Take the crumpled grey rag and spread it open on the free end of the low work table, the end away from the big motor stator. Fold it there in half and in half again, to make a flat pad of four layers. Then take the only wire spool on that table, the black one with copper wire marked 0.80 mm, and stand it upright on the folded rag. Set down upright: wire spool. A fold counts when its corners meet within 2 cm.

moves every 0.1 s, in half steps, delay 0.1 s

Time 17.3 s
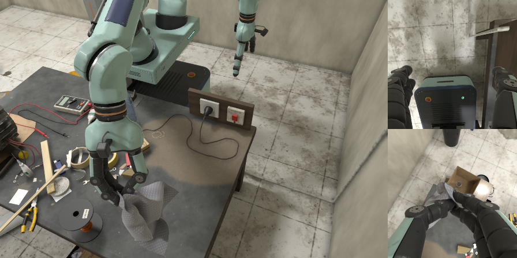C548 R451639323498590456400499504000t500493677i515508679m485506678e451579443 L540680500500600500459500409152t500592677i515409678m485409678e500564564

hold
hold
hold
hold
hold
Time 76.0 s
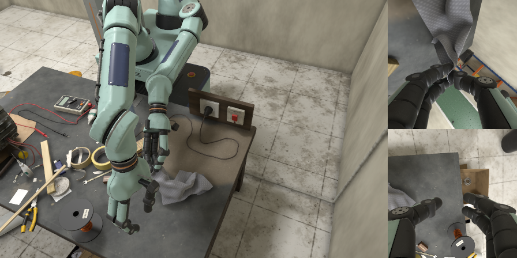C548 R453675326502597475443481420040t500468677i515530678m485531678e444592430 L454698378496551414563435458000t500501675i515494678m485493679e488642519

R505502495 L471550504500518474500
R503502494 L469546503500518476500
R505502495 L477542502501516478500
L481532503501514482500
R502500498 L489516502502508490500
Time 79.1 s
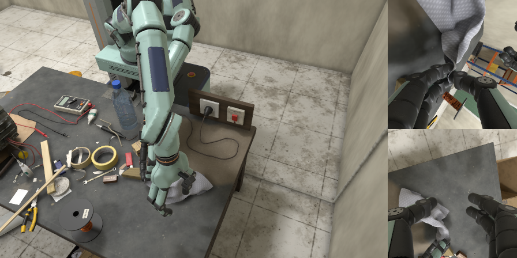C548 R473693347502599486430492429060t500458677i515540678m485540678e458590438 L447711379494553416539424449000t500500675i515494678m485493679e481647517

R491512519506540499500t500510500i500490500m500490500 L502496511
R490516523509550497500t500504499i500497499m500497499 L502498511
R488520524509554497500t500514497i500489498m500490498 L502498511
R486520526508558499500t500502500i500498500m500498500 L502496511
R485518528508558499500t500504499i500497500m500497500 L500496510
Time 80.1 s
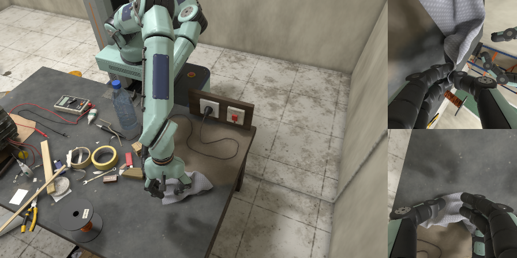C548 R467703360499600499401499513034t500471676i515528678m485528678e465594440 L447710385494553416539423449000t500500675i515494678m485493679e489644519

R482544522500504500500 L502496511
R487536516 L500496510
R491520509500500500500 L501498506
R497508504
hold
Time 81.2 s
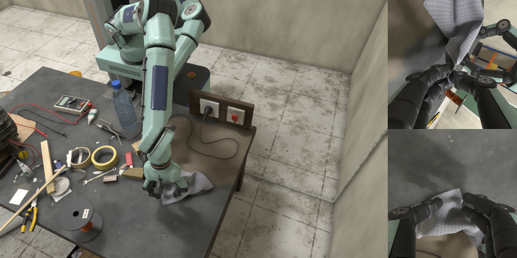C548 R464716364499600500401499516038t500469677i515529678m485529678e467598438 L448709387494553416539424449000t500500675i515494678m485493679e492643520

R502530498
R502526500500500500500
R502516500
R500504500
hold
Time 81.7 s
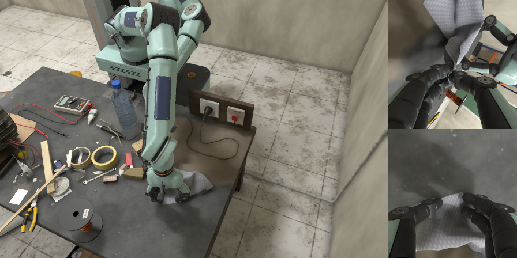C548 R465722363499600500401499516038t500469677i515529678m485529678e467602436 L448709387494553416539424449000t500500675i515494678m485493679e492643520

hold
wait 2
R500502500
R500506500
R500508500
hold
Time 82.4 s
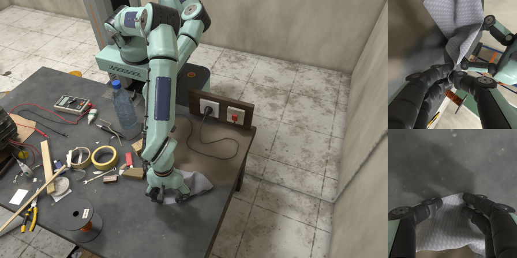C548 R465723363499600500401499516037t500469677i515529678m485529678e467602436 L448709387494553416539424449000t500500675i515494678m485493679e492643520

R498504500
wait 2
R500504500t500503500i500497500m500497500
R500506500t500505500i500495500m500495500
hold
Rt500506500i500495500m500494500
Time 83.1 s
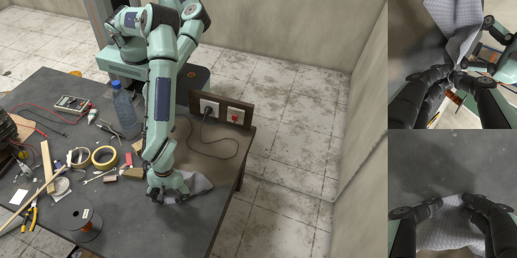C548 R465723363499600500401499516034t500471677i515526678m485528678e467602436 L448709387494553416539423449000t500500675i515494678m485493679e492643520

Rt500500499i500495500m500494500
R498508502i500495500m500494500
Ri500495500m500498499
Ri500495500
R502506500t500500501i500495500
Rt500499501i500494500
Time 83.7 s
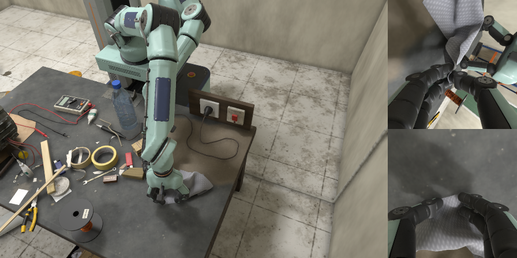C548 R464723363499600500401499516029t500470676i515519679m485525678e467602436 L448709387494553416539423449000t500500675i515494678m485493679e492643520

L500500500
Rt500499500i500493499
R502508500t500510497i500491496m500494498
Rt500521492i500483492m500485495
R502506500t500531487i500477489m500478492
Rt500526489i500482492m500481493
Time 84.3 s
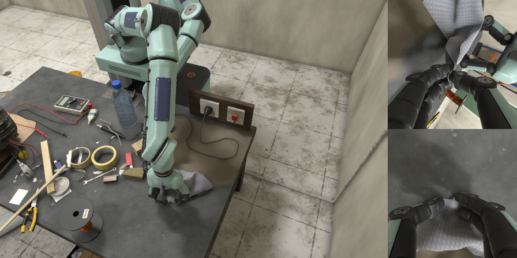C548 R465724363499600500401499516007t500482673i515507674m485516675e467603436 L448709387494553416539424449000t500500675i515494678m485493679e492643520

R500502502i500487495m500486495 L500498500
R500504502t500510496i500488496m500491497
R500506500t500510496i500487495m500493498 L500500500
R500506500t500511496i500486495m500493499
R502506500t500512495i500486494m500492498
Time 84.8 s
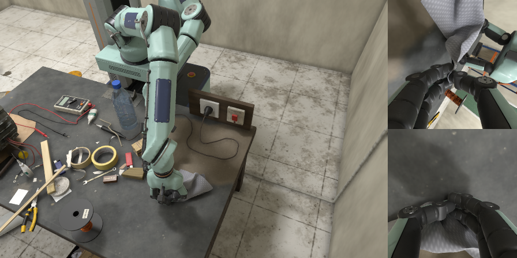C548 R464725363499600500401499516000t500494669i515501673m485504672e467603435 L448709387494553416539424449000t500500675i515494678m485493679e492643520

Rt500513494i500485493m500491497
R502506500t500514493i500484493m500490496
Rt500515493
L500500500
Ri500483492m500489495
Rt500516492
hold
Ri500482491
R500496498t500516491m500488495
R499486494
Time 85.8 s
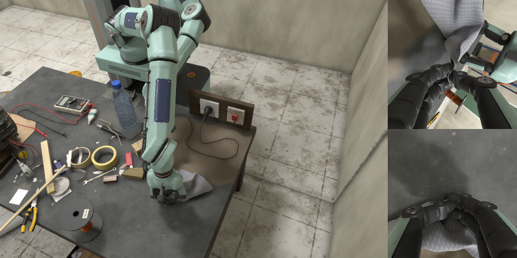C548 R464724363499600500401499516000t500495671i515500675m485503673e467603435 L448709387494553416539423449000t500500675i515494678m485493679e492643520

R494474489t500517491
R488466484i500481490m500488494
R485462479
R480464473t500518490
R483478479m500487494
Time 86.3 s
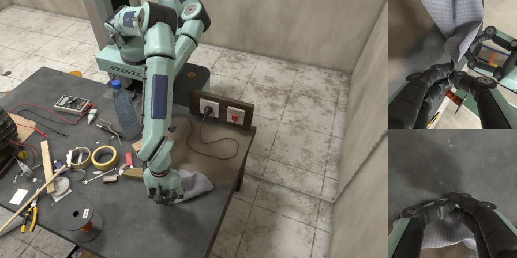C548 R462717359499600500401499516000t500495672i515500676m485502674e464601435 L448709387494553416539424449000t500500675i515494678m485493679e492643520

R493494491i500484490
hold
R500500500m500487493
R502498502t500515491i500487492m500490494
R507488507t500504496i500499497m500501498
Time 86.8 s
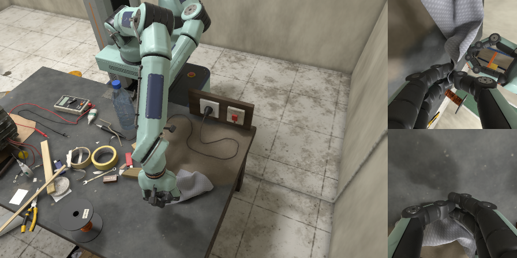C548 R460715357499600500401499516000t500495672i515500675m485502674e463601434 L448709387494553416539424449000t500500675i515494678m485493679e492643520

R512478514t500483502i500519502m500520503
R515474519t500472504i500532503m500531504
R517472521t500469506i500529504m500528505
R515474521t500479503i500523502m500520502
R514478516t500491501i500511500
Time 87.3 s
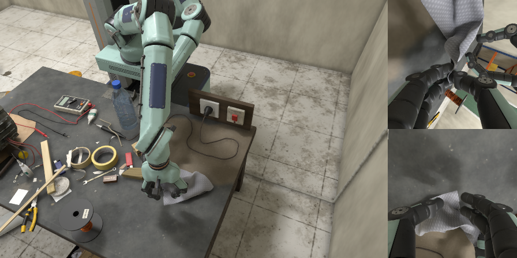C548 R464708362499600500401499516043t500465676i515531678m485532678e465594439 L448709387494553416539424449000t500500675i515494678m485493679e492643520

R509488509i500505500m500504500
hold
hold
Rt500501500
R498500500500498500500t500500501i500498500m500498500 L500500500500502498500
R497506493500490500500t500504501i500494500m500495500 L504506503501506492500
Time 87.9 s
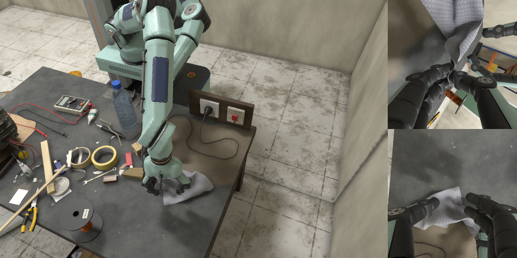C548 R465707363499600500401499516050t500463676i515536678m485536678e465593440 L448709387494553416539424449000t500500675i515494678m485493679e492643519

R494514489500480498500m500495500 L509512507501510484500
R494522497500464498500t500505500i500494500m500495500 L511516508501512480500
R495526507500454498500t500506500i500494500m500495500 L511514508501514478500
R496536510500462498500t500506500i500494500m500495500 L511514508503514478500
R497548506500478500500t500506500i500494500m500495500 L511516508503514480500
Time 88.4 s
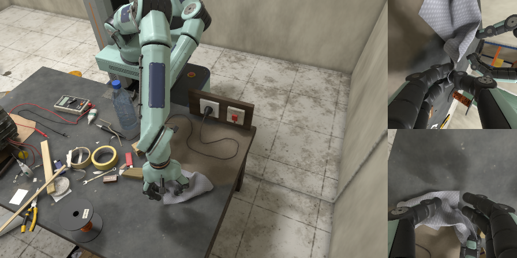C548 R464712363500600500401500487037t500469677i515528678m485529678e462595437 L450712388494555417521419445000t500500675i515494678m485493679e492641520

R499548504t500506500i500494500m500495500 L509516507503514480500
R502540502t500506500i500494500m500495500 L509514507503512482500
R500522500498500498500t500506500i500494500m500495500 L505506505500506490500
Rt500506500i500494500m500495500
Rt500506500i500494500m500495500
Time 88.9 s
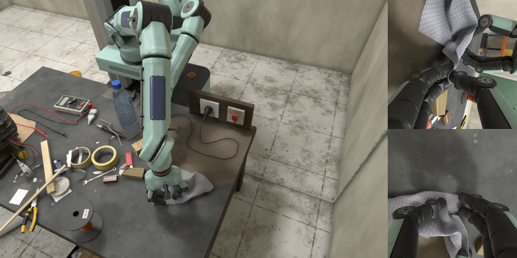C548 R464722363500600500402500481020t500478677i515519678m485522678e462599434 L453716390494557418505418443000t500500675i515494678m485493679e492640520

Rt500506500i500494500m500495500
Rt500506500i500494500m500495500
Rt500506500i500494500m500494500
Rt500506500i500494500m500494500
Rt500506500i500494500m500494500
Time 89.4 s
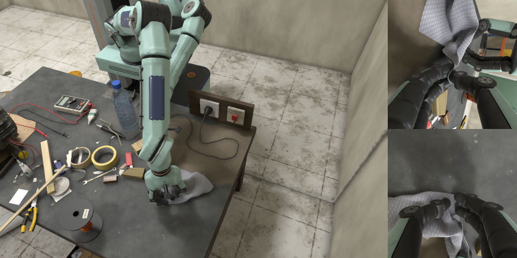C548 R464722363500600500402500481003t500487677i515510679m485515678e462599434 L452716390494557418505418443000t500500675i515494678m485493679e492640520

Rt500506500i500494500m500494500
Rt500506500i500495500m500494500
Ri500496499m500494499
Rm500493499
Rt500513494i500488495m500490496
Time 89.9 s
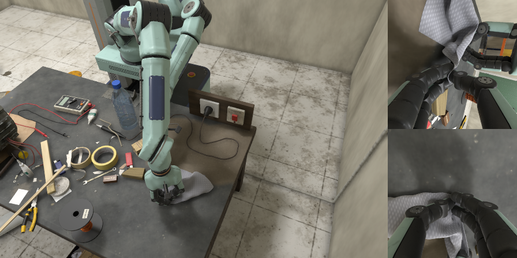C548 R464722363500600500402500481000t500493678i515506679m485507679e462599434 L452716390494557418505418443000t500500675i515494678m485493679e492640520

R500500500t500524486i500480490m500483491
R500502500t500532480i500474486m500477487
Rt500530481
R500502500
Rt500528482
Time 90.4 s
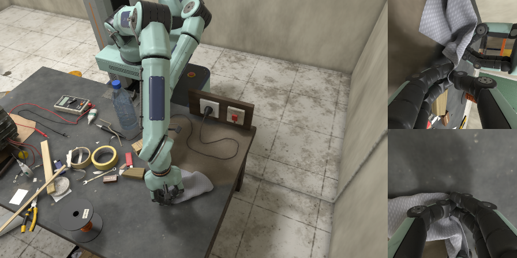C548 R464722363500600500402500481000t500497676i515503678m485504677e462599434 L452716390494557418505418443000t500500675i515494678m485493679e492640520

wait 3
R496500497
R488502488
R479502478
R474502474
R474502474
